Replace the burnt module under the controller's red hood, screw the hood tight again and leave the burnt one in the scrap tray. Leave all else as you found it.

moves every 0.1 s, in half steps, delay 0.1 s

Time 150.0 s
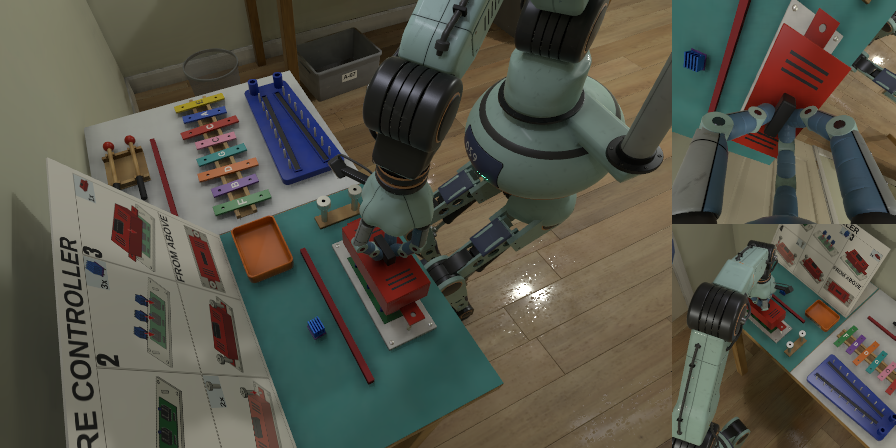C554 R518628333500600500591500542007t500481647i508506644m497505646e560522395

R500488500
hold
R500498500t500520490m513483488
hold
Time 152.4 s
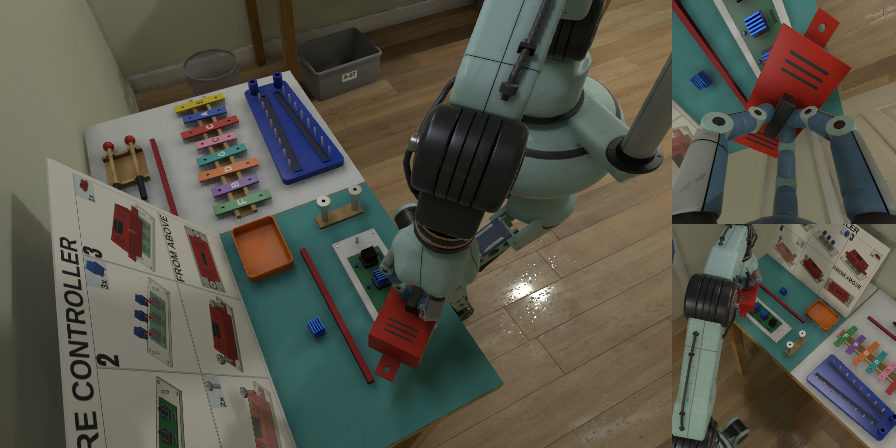C554 R526625309500600500584500445007t500481647i508506644m497506646e561530381

R513500466498532499500
R512498468500532500500
R510498472500530500500
R508498473500530500500
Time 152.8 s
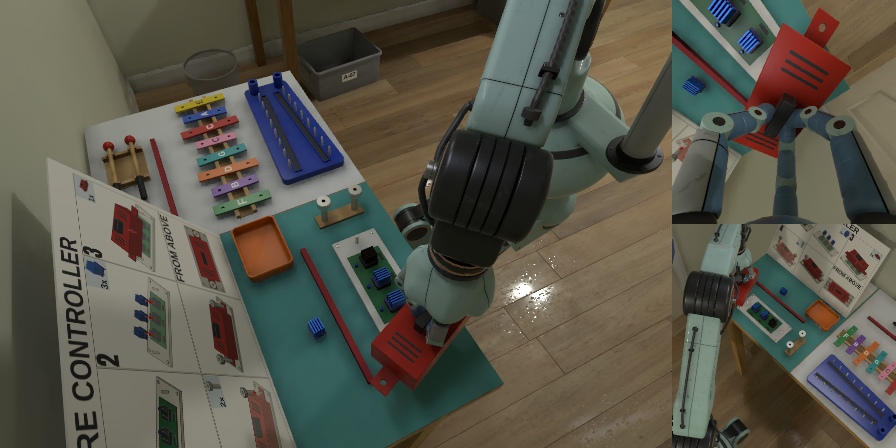C554 R529625303500600500570500428007t500481647i508506644m497506646e561532378

R509500475500528500500
R508500477500526500500
R506500481498524499500
R507504485500520500500
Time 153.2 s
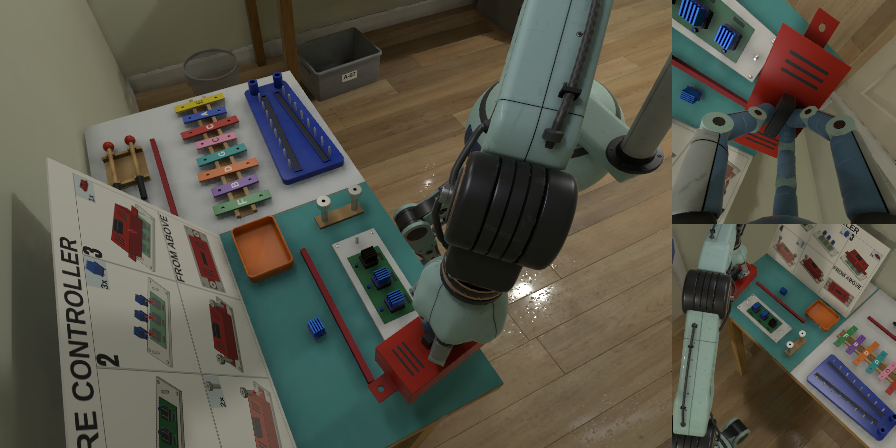C554 R531625297500600500553500415007t500481647i508506644m497506646e562535374

R504506486500516500500
R504510491
R502514495
R503516499
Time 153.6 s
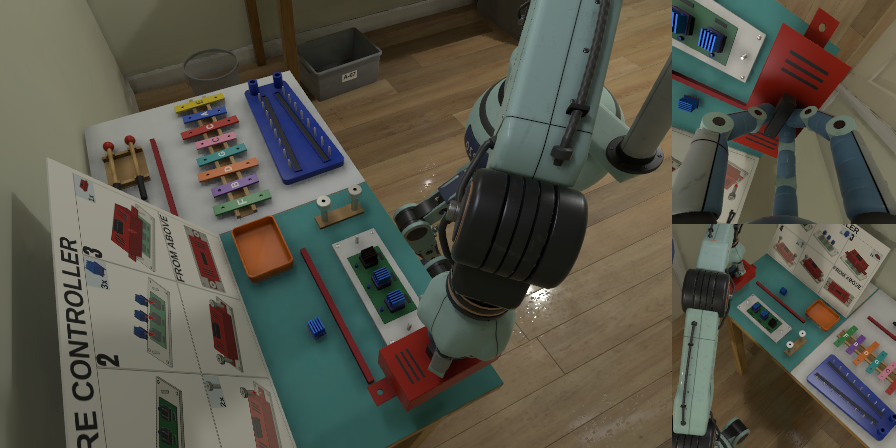C554 R532626294500600500542500409007t500481647i508506644m497506646e562537371

R501518498
R500520500
R499522502m516485486
R499524502
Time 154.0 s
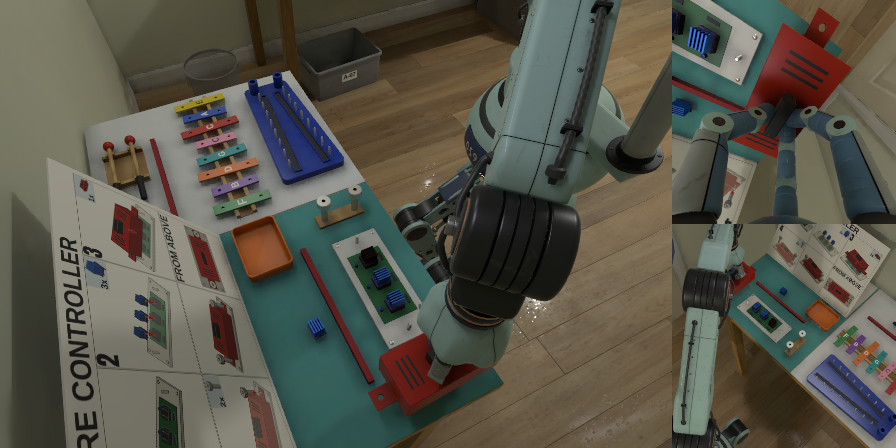C554 R532631294500600500543500410007t500481647i508506644m497506646e562539370

R498524499
R498524499
R500522500
R502520501
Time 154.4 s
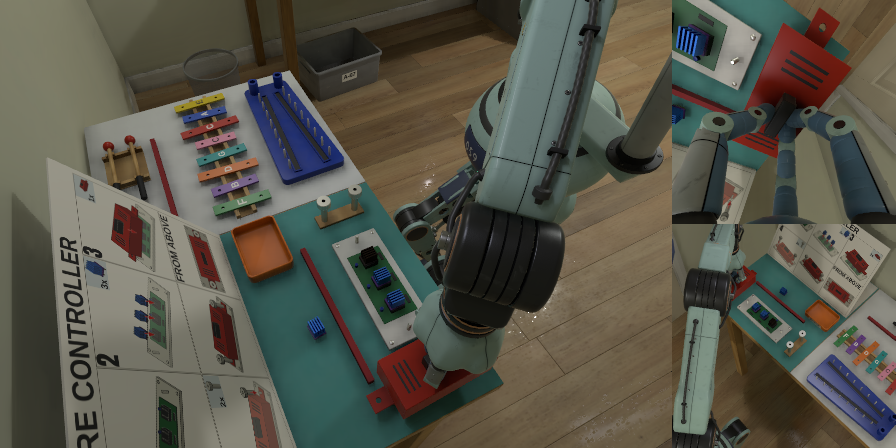C554 R532636294500600500543500410007t500481647i508506644m497506646e561541369

R501520503
R500518500
R501512498
R501508498
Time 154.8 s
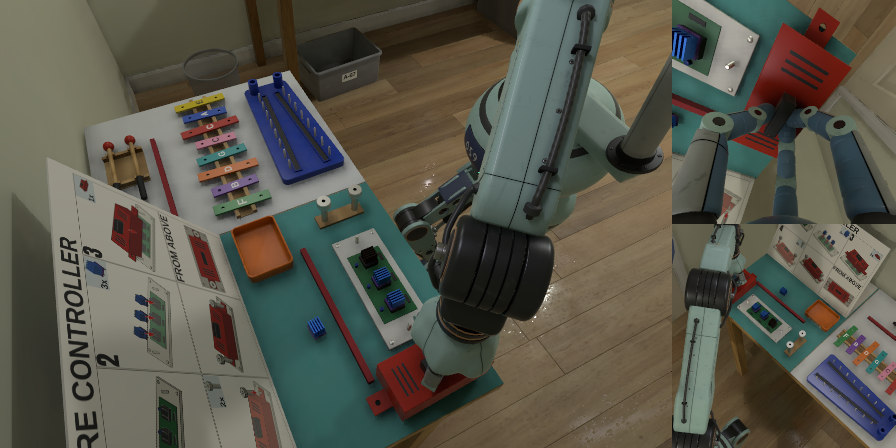C554 R532640294500600500543500410007t500481647i508506644m497506646e560542368

hold
R499502502
hold
R500500500500502500500
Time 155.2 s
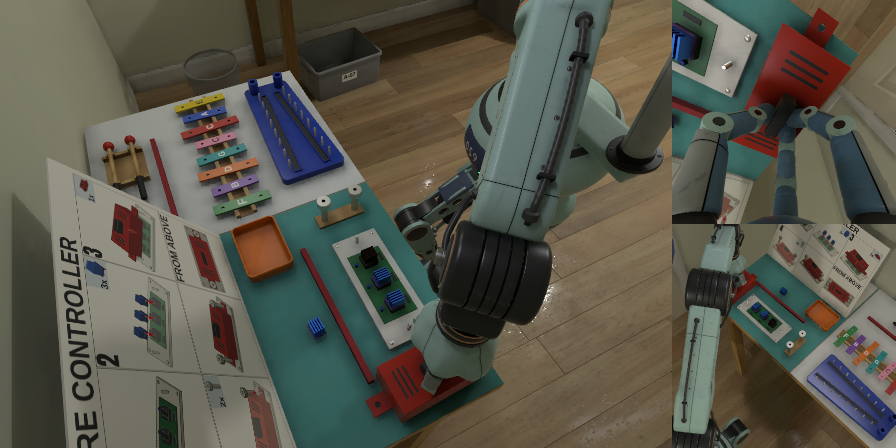C554 R532641294500600500543500410007t500482647i508506644m497506646e560542368

hold
hold
Rt500515493i489493493m513489490
Rt500505498i496497498m504496497
Rt500499500i501500500m499500500
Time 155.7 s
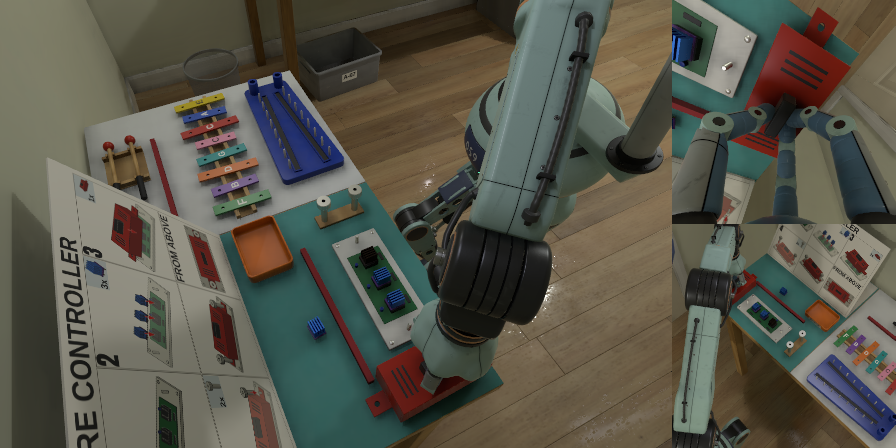C554 R532641294500600500542500409008t500481647i508506644m497506646e560542368

Rt500497500i503501500m497501500
Rt500495500i504502500m496502500
Rt500488499i512506501m480509500
Ri513506502m479509500
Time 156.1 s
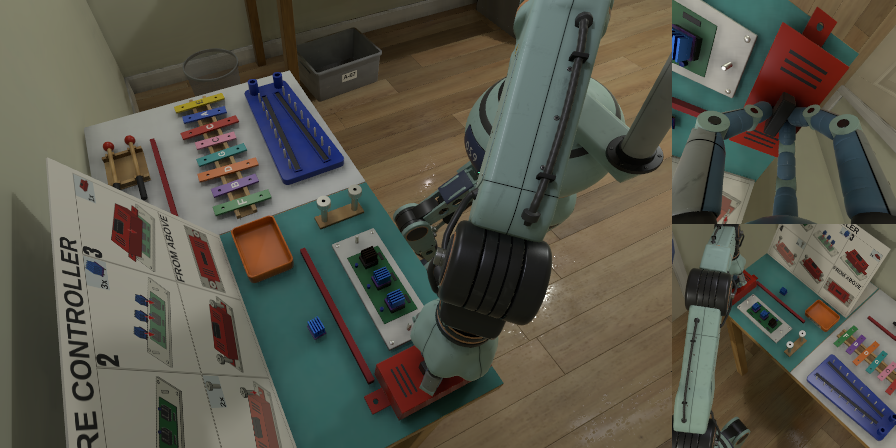C554 R532641294500600500542500409015t500477647i511508644m493508646e560542368

Rt500497499m484506500
Rt500502500m494502500
hold
Ri502501501
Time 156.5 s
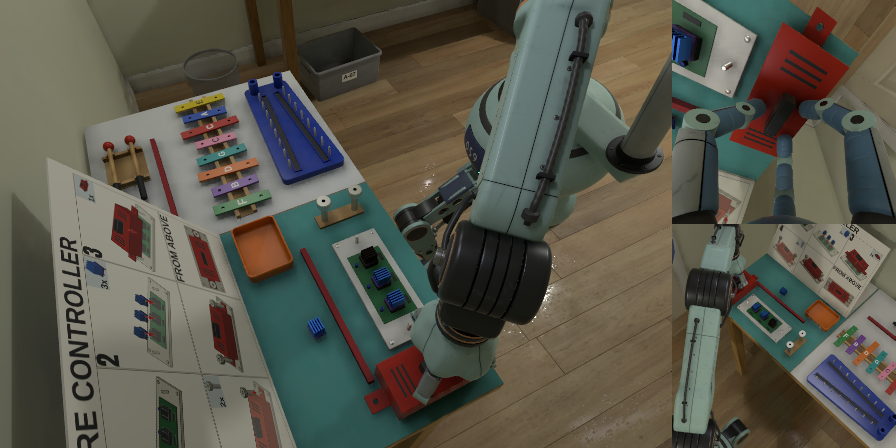C554 R532641294500600500542500409039t500471647i523513646m476515646e560542368

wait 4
R500498500
R500494500
R501484498
R499478497
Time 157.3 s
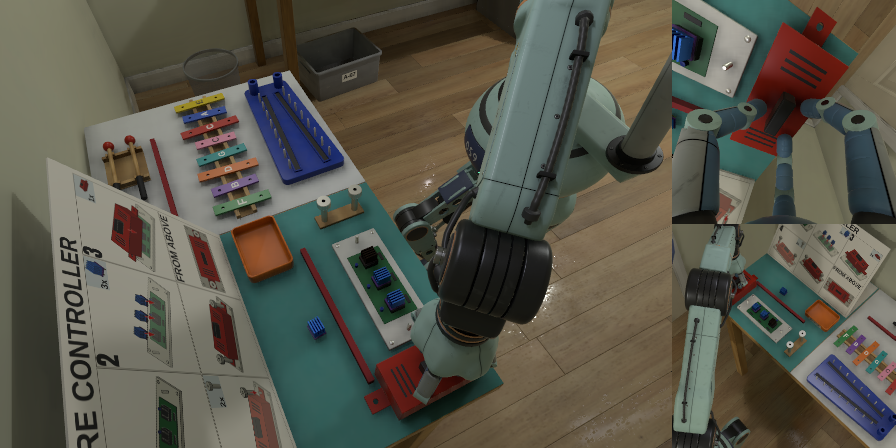C554 R532640294500600500542500409040t500472647i524514647m476515646e560541368

R498472499
R499470502
R499480502
R500494500
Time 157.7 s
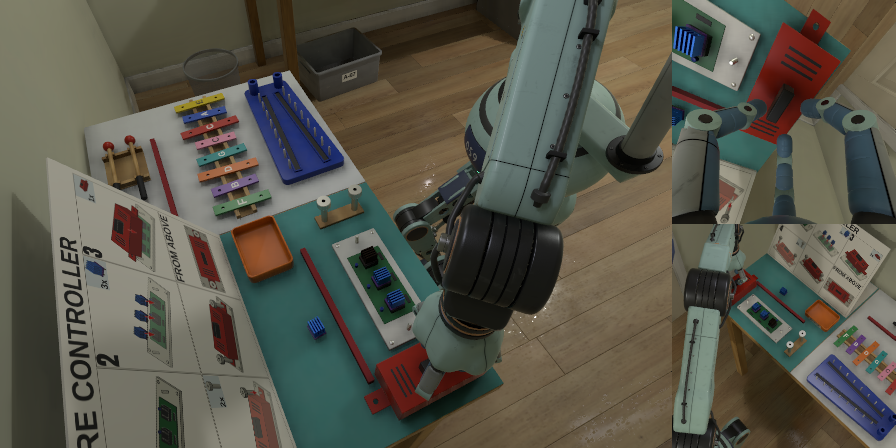C554 R532635294500600500542500409040t500472647i524514647m476515646e561540370

hold
hold
R498498505
R495494511
R491490520
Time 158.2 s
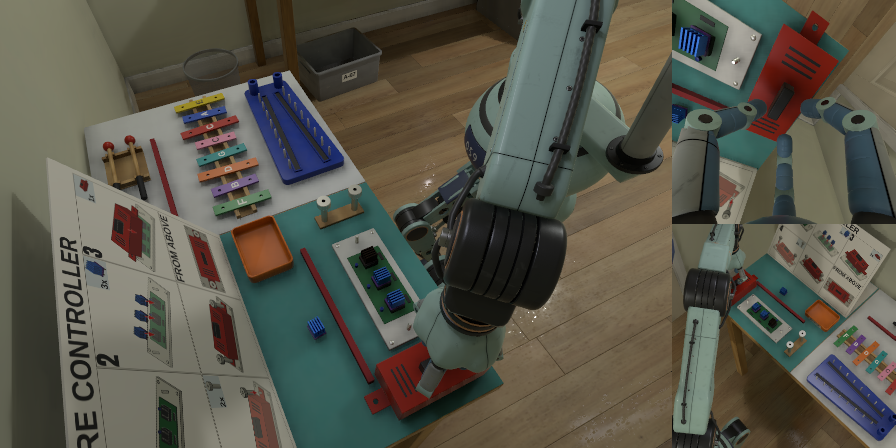C554 R531634295500600500542500409040t500472647i524514647m476515646e561539371

R489488530
R483486538
R480488544
R480492550
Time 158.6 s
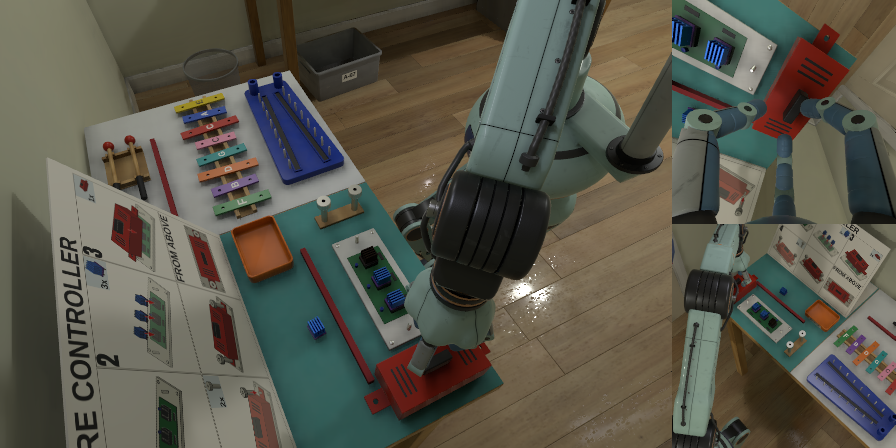C554 R529631301500600500542500409040t500472647i524514647m476515646e560535375

R478496554
R478498558
R477498562
R477498562
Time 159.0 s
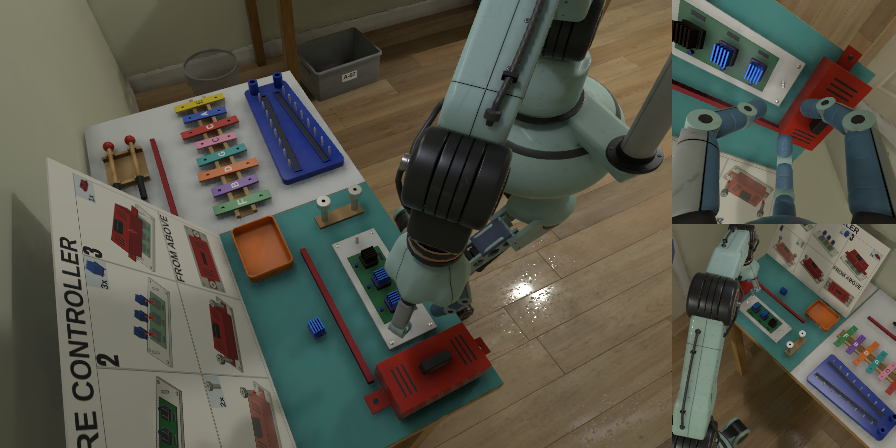C554 R524630313500600500542500409040t500472647i524514647m476515646e559529383

R477500560
R476502557
R476504557
R479504552
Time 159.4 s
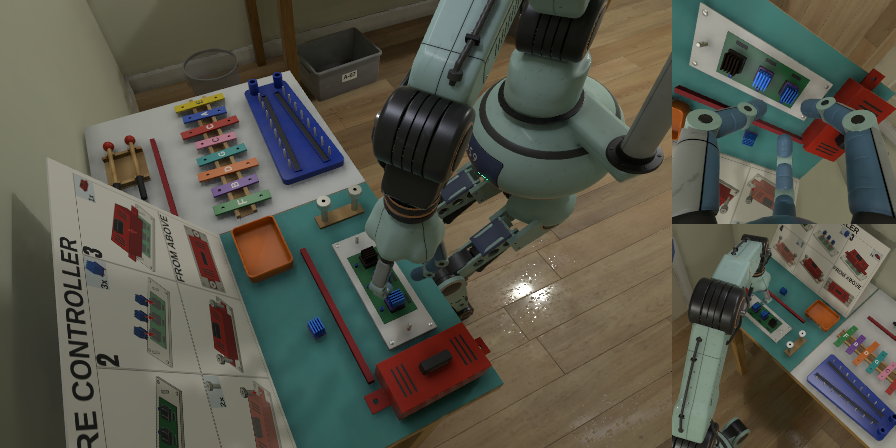C554 R519630326500600500542499409040t500472647i524514647m476515646e559525390

R481506546
R483508538
R485508533
R491506525
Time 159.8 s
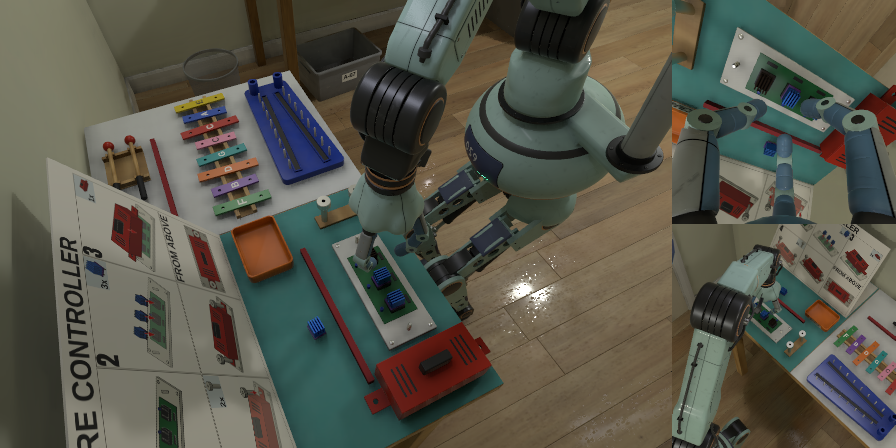C554 R514632337500600500542500409040t500472647i524514647m476515646e558522396

R496504514
R497504507
R498502504
R500500500
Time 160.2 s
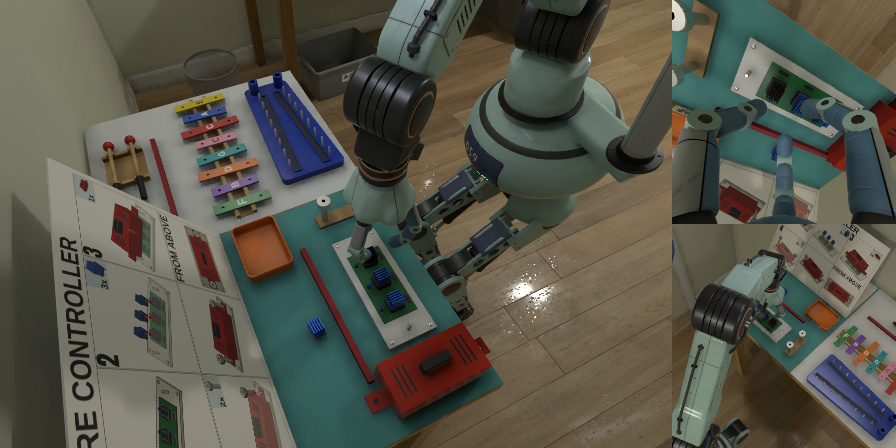C554 R513633340500600500542500409040t500472647i524514647m476515646e558522397

hold
Rt500493500i495497501m504497501
hold
Rt500494500m504497501
Ri494497500m504497501
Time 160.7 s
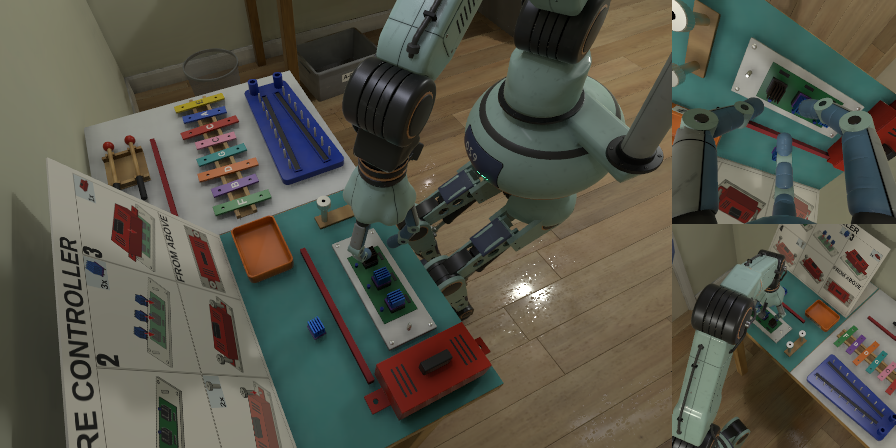C554 R513633340500600500542500409039t500466647i521512648m479513647e558522397

Ri494496500m505497501
Ri493496499m505497500
Rm507496499
hold
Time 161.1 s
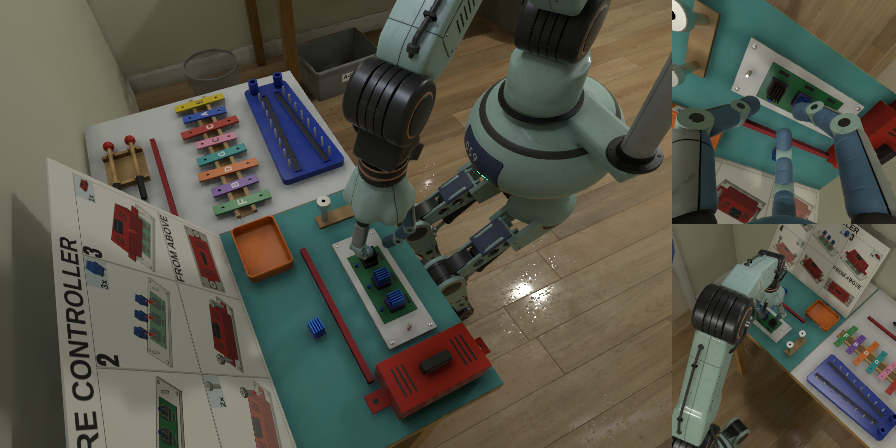C554 R513633340500600500542500409031t500465647i514508647m484509648e558522397

hold
hold
R500508500
R500516500
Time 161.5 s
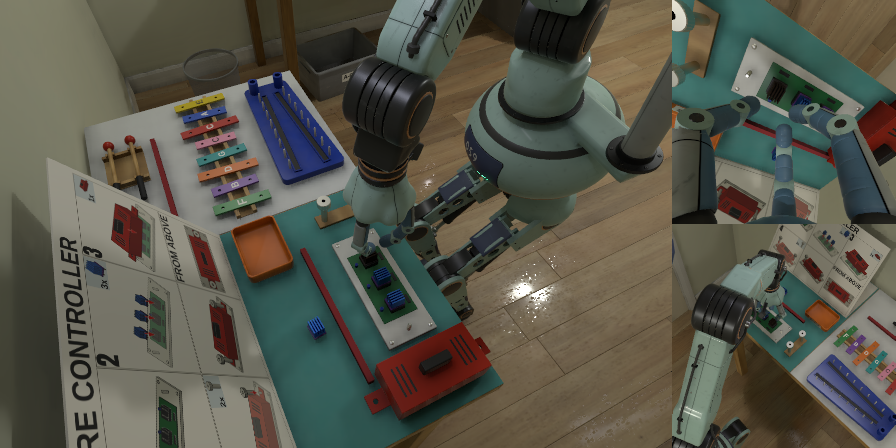C554 R513633340500600500542500409026t500465647i512507647m488507647e558522397

R501522498
R501526498
R501528498
R500526500
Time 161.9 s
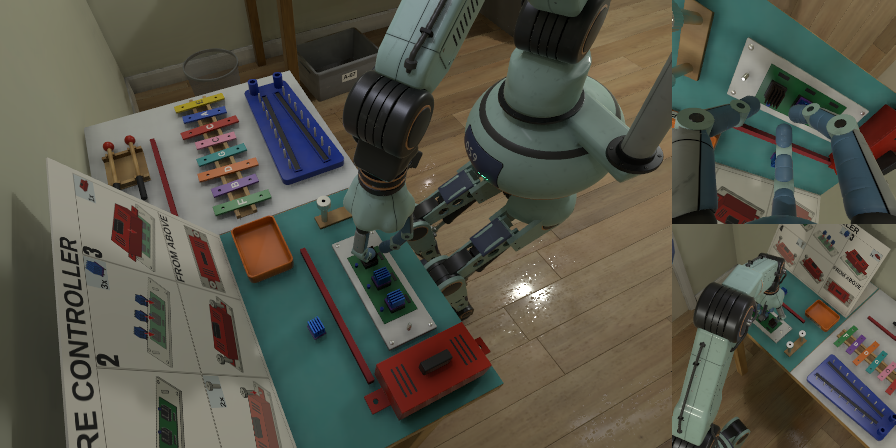C554 R513637340500600500542500409026t500465647i512507647m488507647e556524395

R500522500
R500518500
R500512500
hold
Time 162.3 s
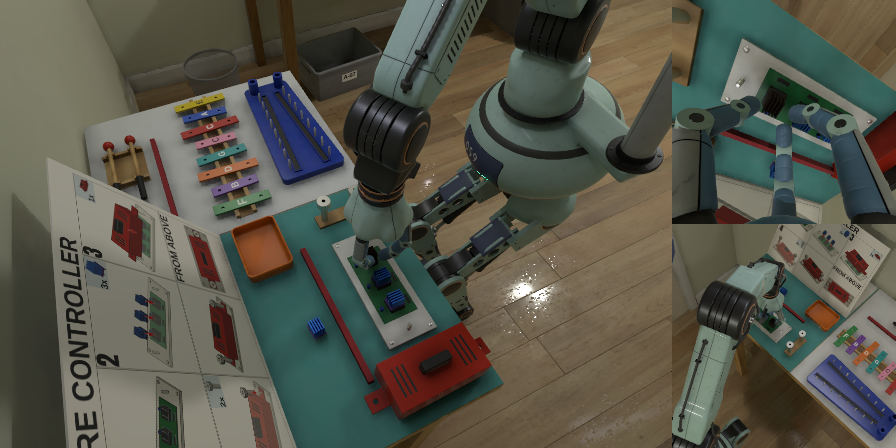C554 R513643340500600500542500409026t500465647i512507647m488507647e555526393

hold
hold
R499506502
R499512502
R499514502
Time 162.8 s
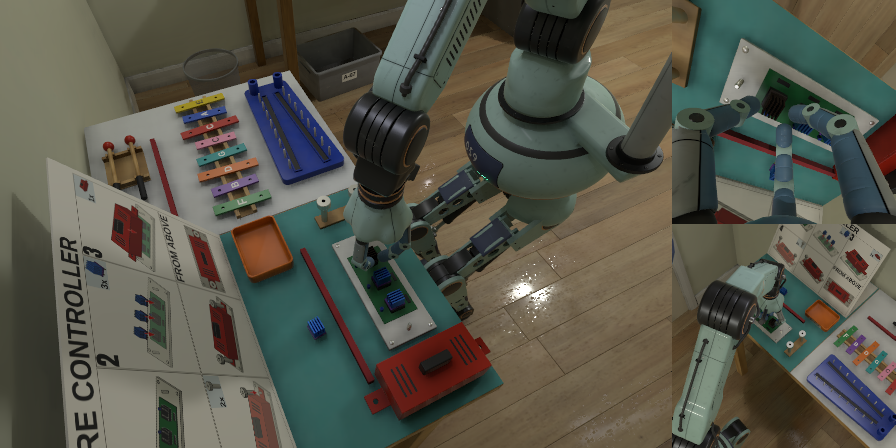C554 R513643340500600500542500409026t500465647i512507647m488507647e554526393

R500514500
R500512500
R500510500
R499508502
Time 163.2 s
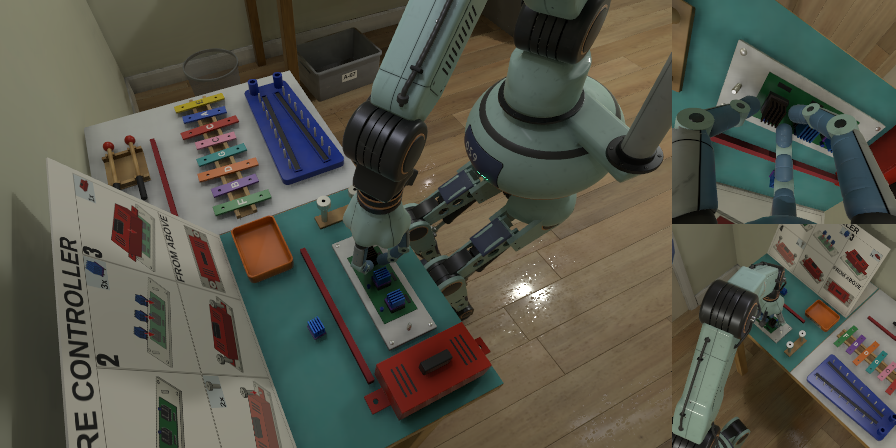C554 R513647340500600500542500409026t500465647i512507647m488507647e553527392

R497504503
hold
R499500502
hold
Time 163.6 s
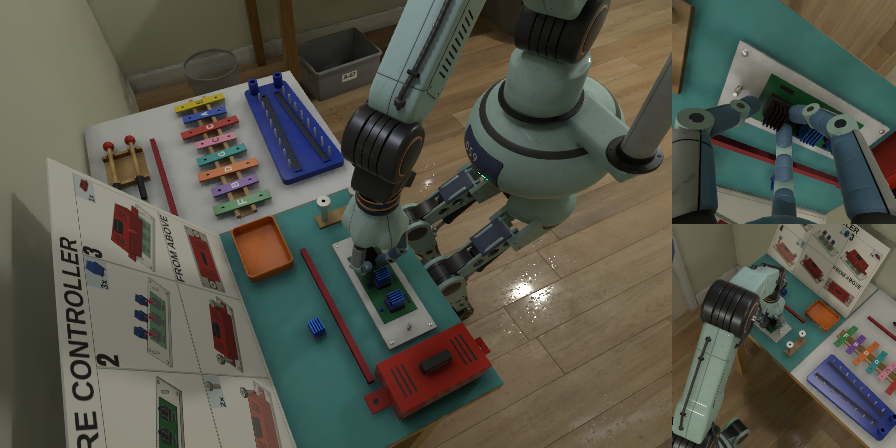C554 R513647340500600500542500409026t500465647i512507647m488507647e553527392

hold
Rt500510500i491495497m508495497
Rt500506503
Rt500507503i491495497m509495497
R500500500t500507502i492493496m508494496
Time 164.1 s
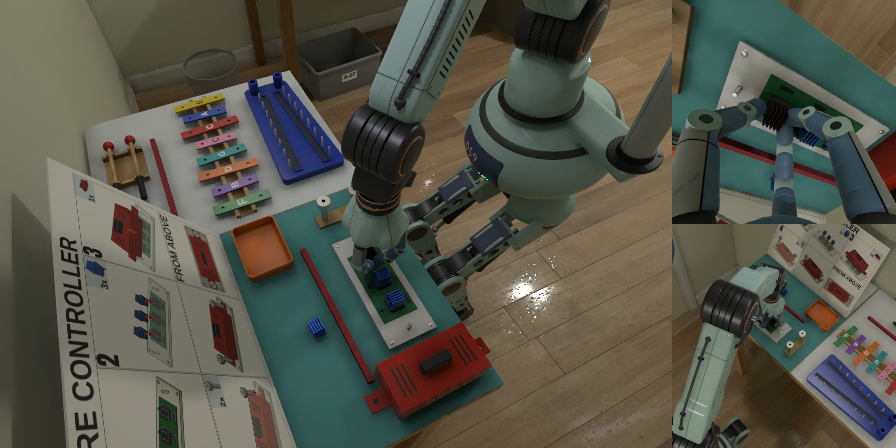C554 R513647340500600500542500409015t500471648i507505646m493505646e553527392

Rt500510500i491492495m509493495
Rt500511500i491492494
Rt500512499i489492492m509493494
Rt500514498i489491492m511492492
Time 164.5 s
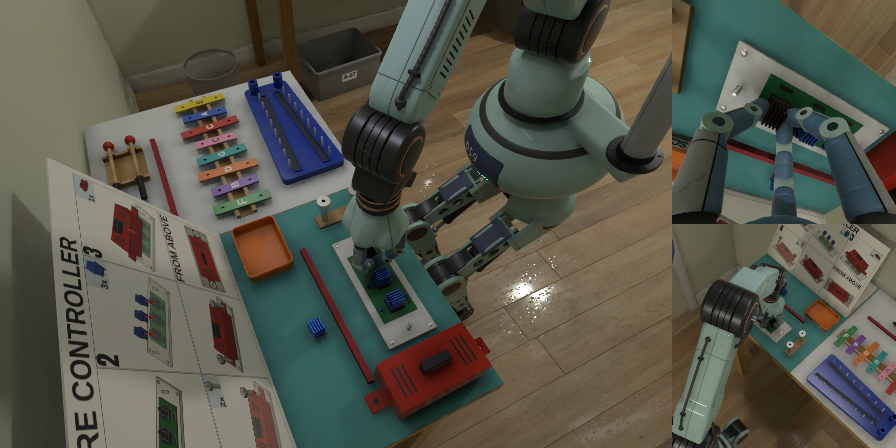C554 R513647340500600500542500409010t500475652i506504646m494504646e553527392

Rt500516496
Rm511491492
Ri490490492
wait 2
R501500498
hold
R501498498
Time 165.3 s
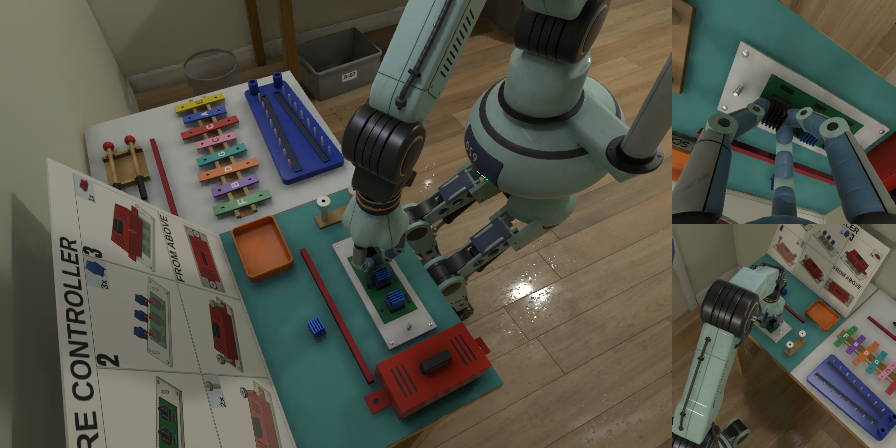C554 R513647340500600500542500409010t500475652i506504646m494504646e553527392

R501494498
R501492498
R502492496
R503490497m502499498
R501488498
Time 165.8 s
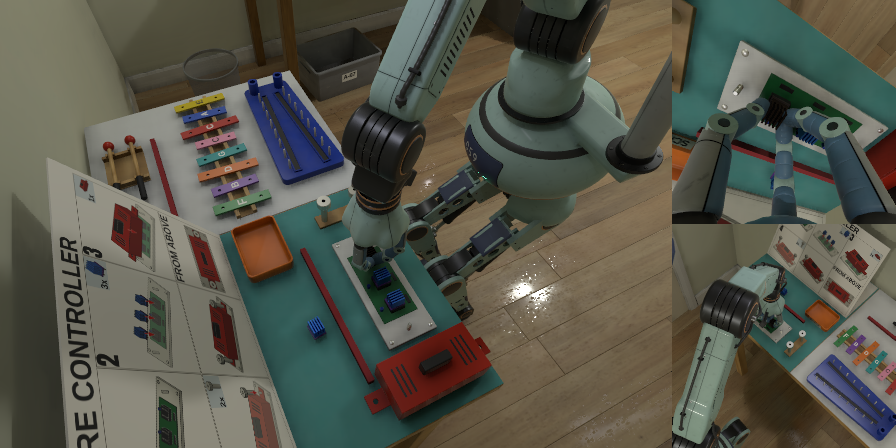C554 R513647340500600500542500409010t500474653i506503646m494503646e553527392

R501486498
R501488498i492491493
R499490497
R498490499i492491493
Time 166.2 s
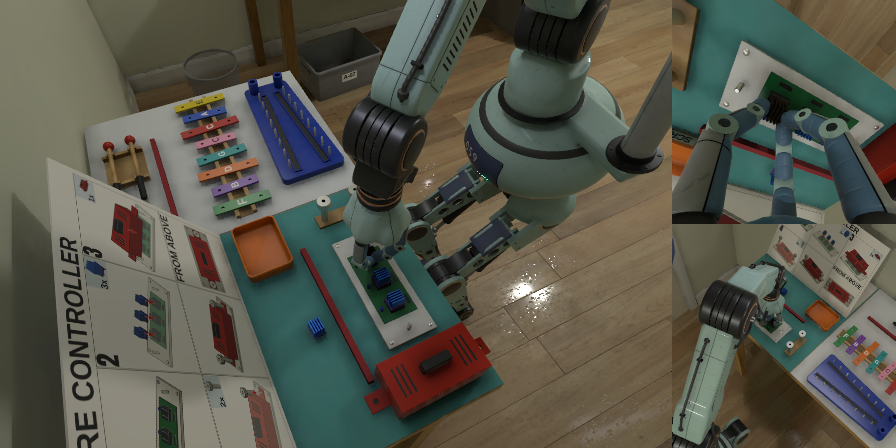C554 R513645340500600500542500409010t500475653i503503644m491505646e554526393

R500486500
R501484498
R501480498
R501482498t500510497m505497498
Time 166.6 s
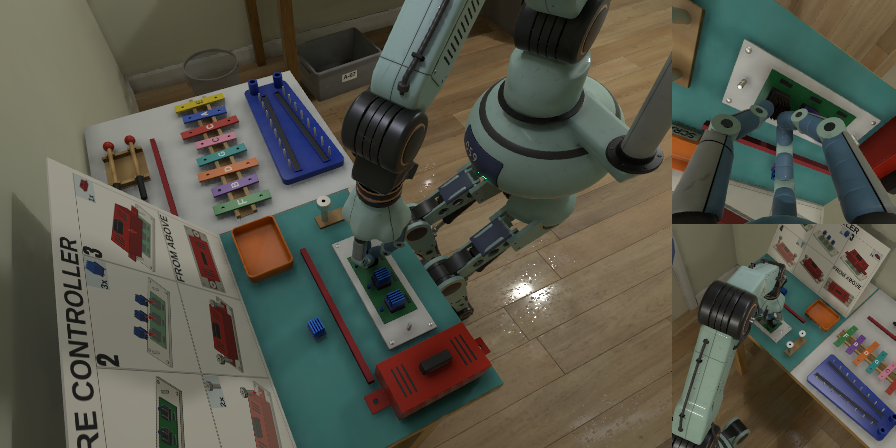C554 R513642340500600500542500409003t500484650i499496640m492505646e555525394

R500486500
R499488502
R500492500
R500496500
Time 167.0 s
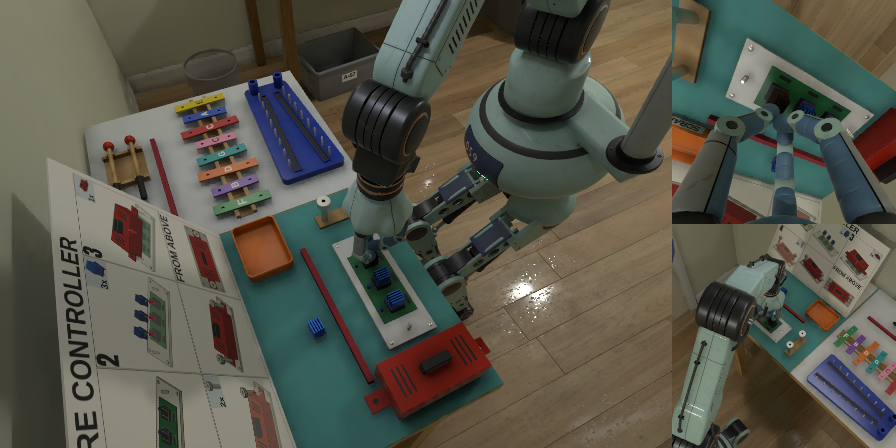C554 R513639340500600500542500409002t500486650i499497640m492506647e556524395

hold
hold
Rt500501497i513510507m496501500
Rt500489497i523516507m486507500
Rt500483497i527518506m481509500
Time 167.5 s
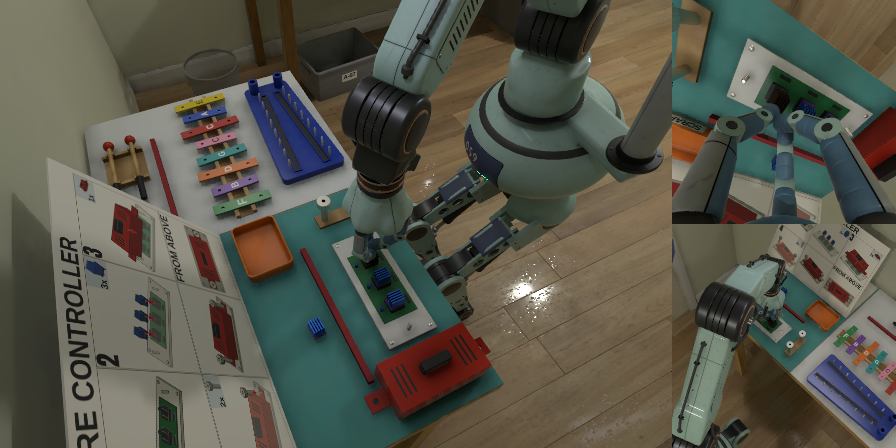C554 R513638340500600500542500409003t500486649i503500642m491507647e556524395

hold
hold
hold
hold
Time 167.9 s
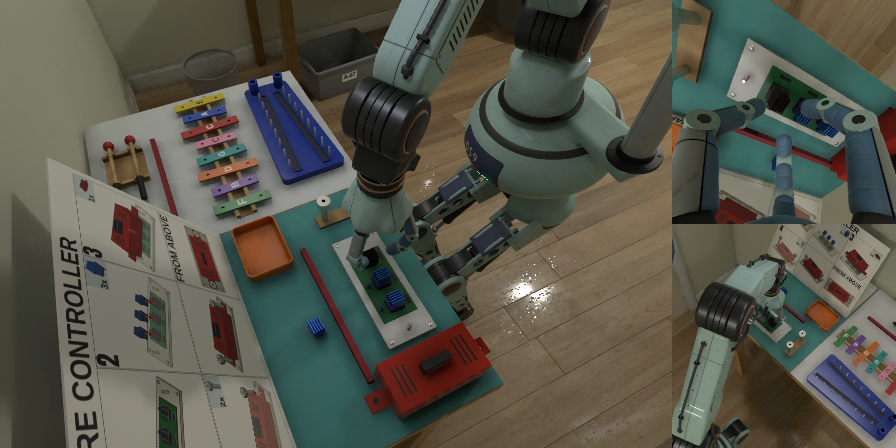C554 R513638340500600500542500409043t500469647i525515646m474515647e556524395

hold
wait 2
R500506500
R500510500
R500514500
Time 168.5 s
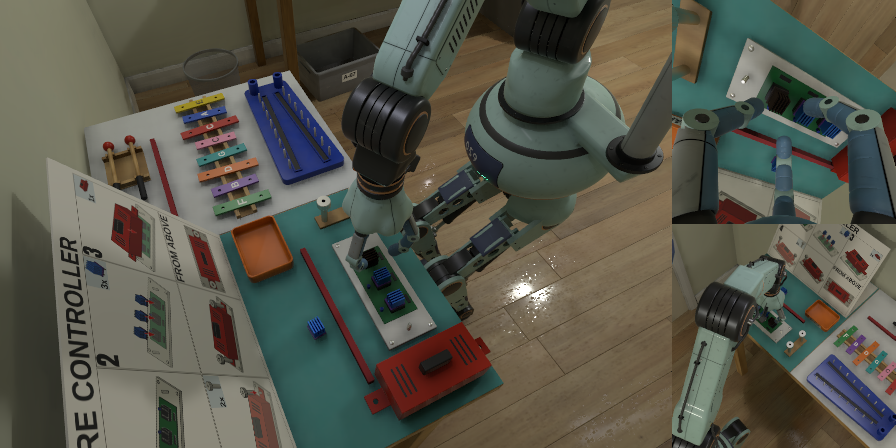C554 R513639340500600500542500409046t500469647i527515646m473516647e556524395

R500518500
R502520501
R502522501
R500520500
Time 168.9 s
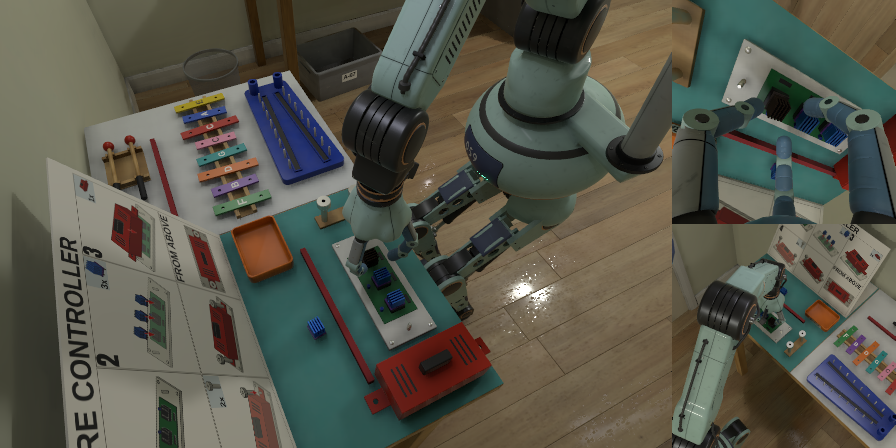C554 R513644340500600500542500409046t500469647i527515646m473516647e554526393

R500518500
R500516500
R500512500
R500506500
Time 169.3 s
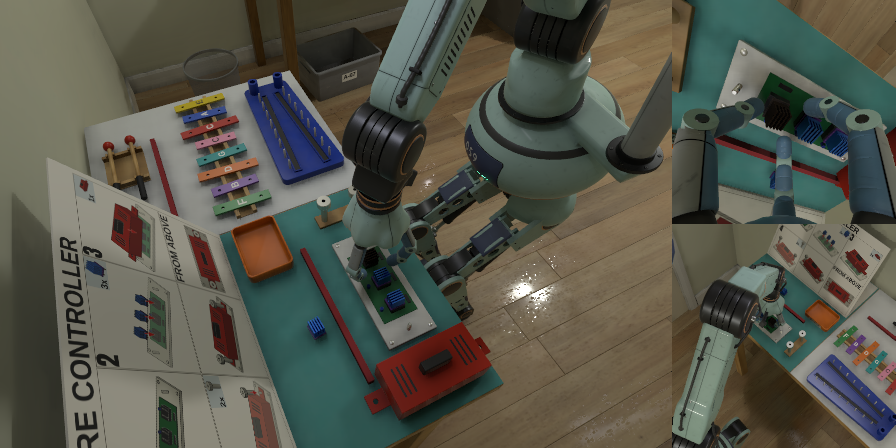C554 R513647340500600500542500409046t500469647i527515646m473516647e553527392

hold
hold
Rt500505500i496498500m505497500
hold
Rt500505500i496498500
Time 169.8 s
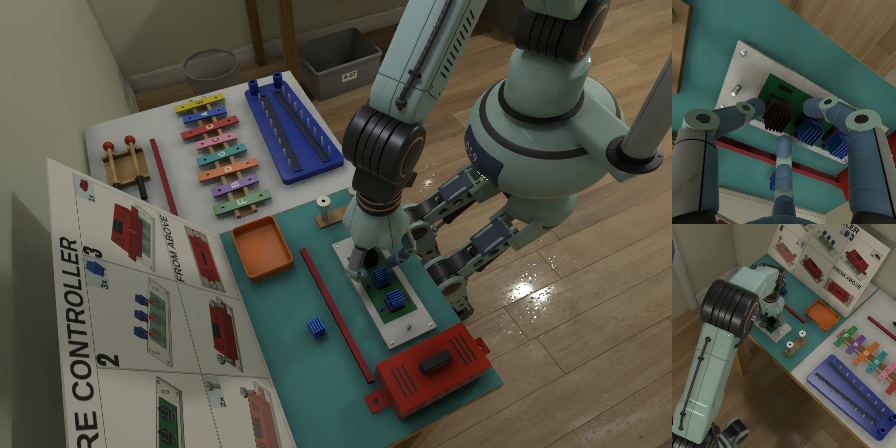C554 R513647340500600500542500409042t500471647i525515646m475515647e553527392

Rt500505500i496497500m505497500
Rt500505500i496497500m505497500
Rt500501500i496497500m505497500
Ri496498500m505497500
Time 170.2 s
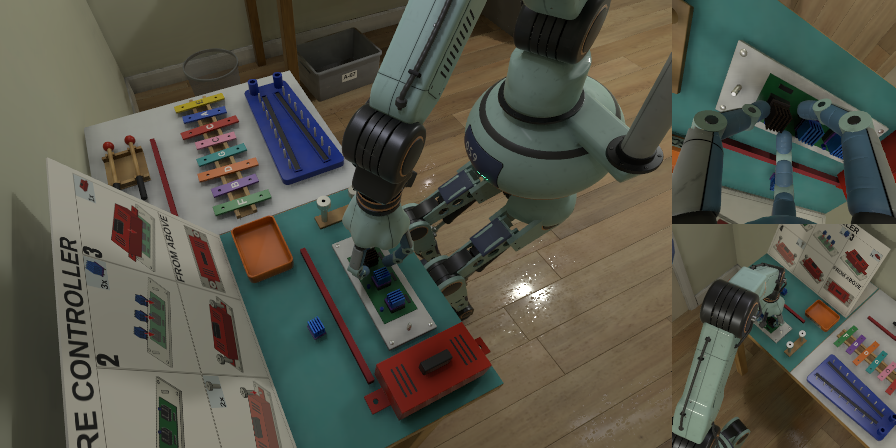C554 R513647340500600500542500409031t500476647i520512647m480511647e553527392

Ri496498500m505497500
Ri496498500m505497500
Ri496498500m505497500
Ri496498500m505497500
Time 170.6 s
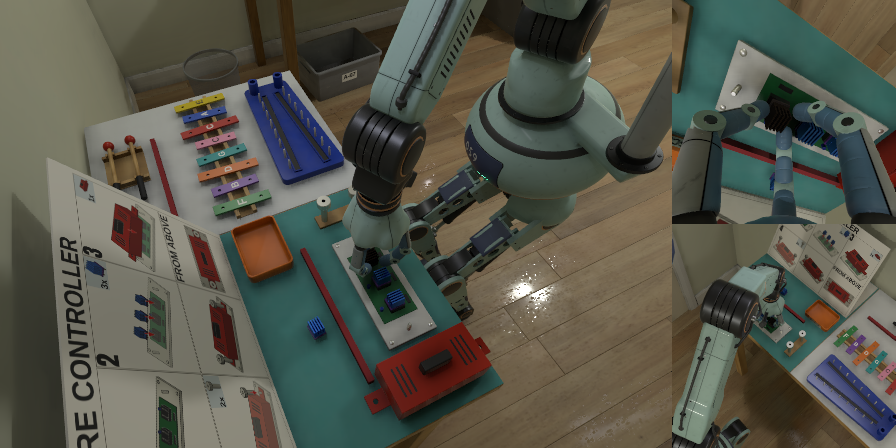C554 R513647340500600500542500409024t500475647i516509647m486508647e553527392

Ri496497500m503498499
Ri496497500m501500499
Ri498499500
Rt500510497i491495495m512493494
Rt500518493i482489488m521487487
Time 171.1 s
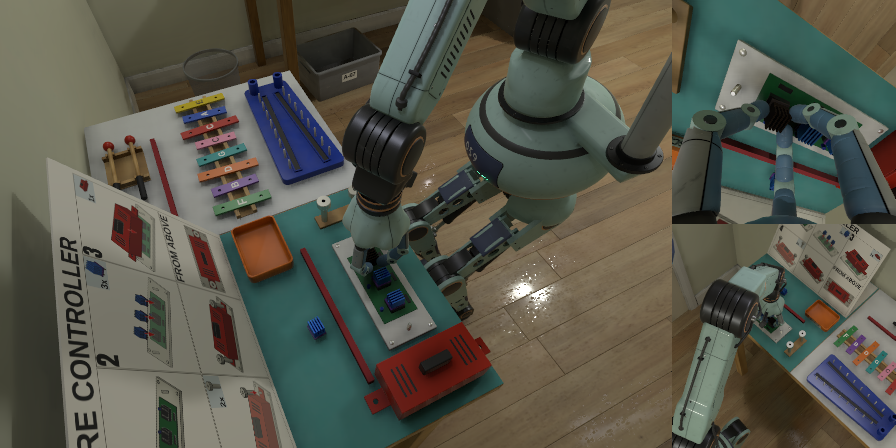C554 R513647340500600500542500409020t500475647i512508647m488508647e553527392

Rt500523489i476485481m526483480
Rt500519490i482488486m519486485
Rt500521490i482488486m519486485
Rt500522489i481488486
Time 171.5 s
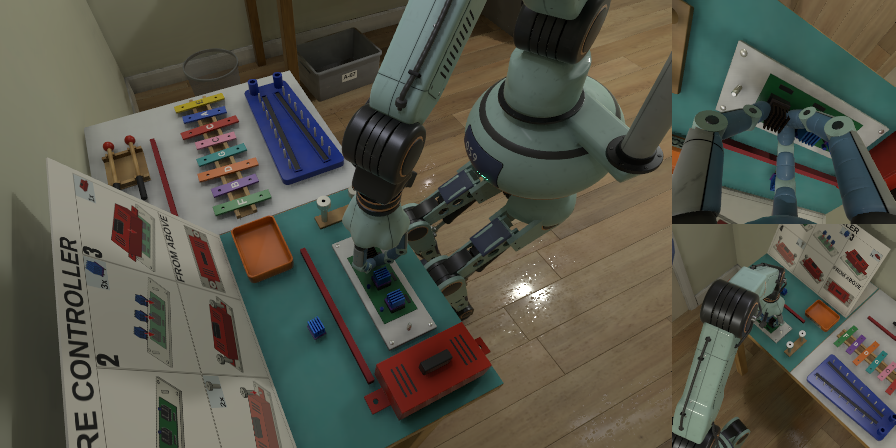C554 R513647340500600500542500409010t500477647i507505644m496505644e553527392

Rt500523489i481487485m520486484
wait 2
R500498500
hold
R500496500
hold
R502494501
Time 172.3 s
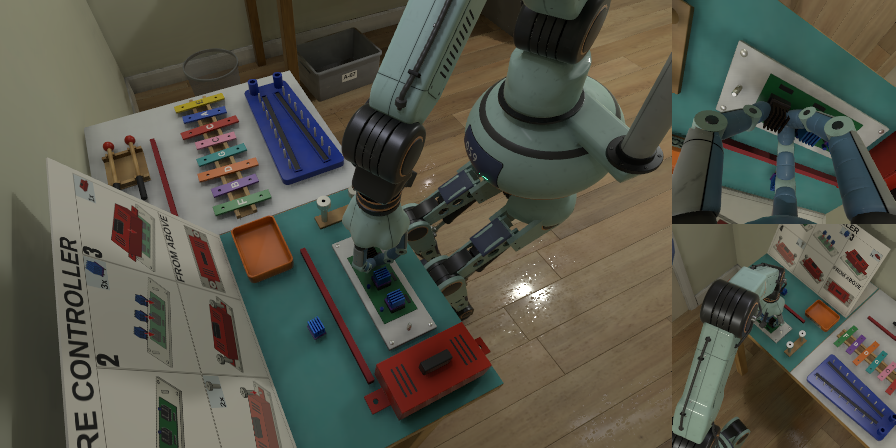C554 R513647340500600500542500409009t500477647i507505644m496505644e553527392

hold
R501492498
R501492498
R500494500
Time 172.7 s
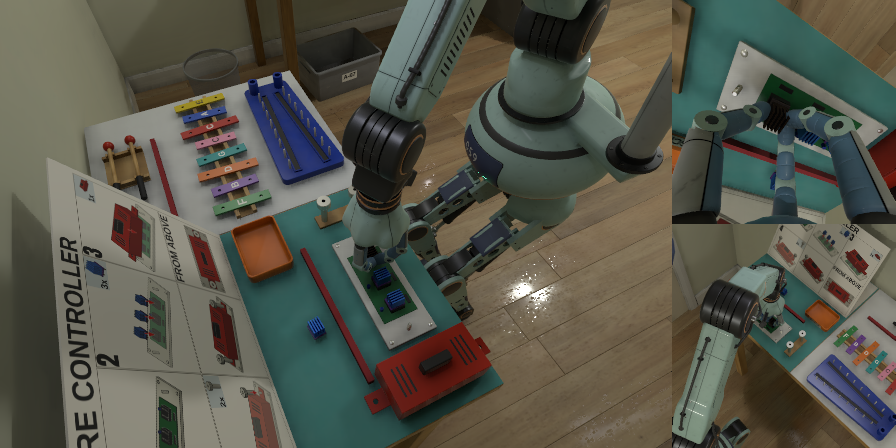C554 R513646340500600500542500409009t500477647i507505644m496505644e553527392

hold
hold
R500500500
R500496500
R500492500
